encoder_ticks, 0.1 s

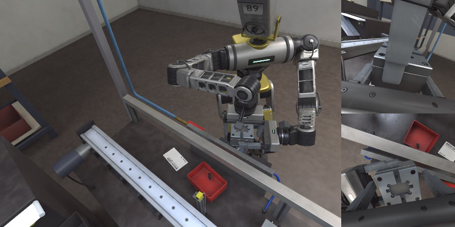R joints 117 37 -99 86 -69 99 63, 476 -182 328, 0 1 -100, -25 -97 -1, 101. L joints 51 -8 -29 68 -84 74 -61, 465 -176 296, -24 -97 -9, -97 24 0, 80. Torso joints 361. Camera 962 -363 967, -70 -9 -71, 4 99 -16
3375,2467,926,3025,1261,3171,2769,101,2633,1954,1713,2820,1095,2895,1350,80,361

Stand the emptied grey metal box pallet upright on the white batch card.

3369,2472,924,3037,1255,3162,2774,101,2632,1954,1714,2823,1098,2893,1351,70,362
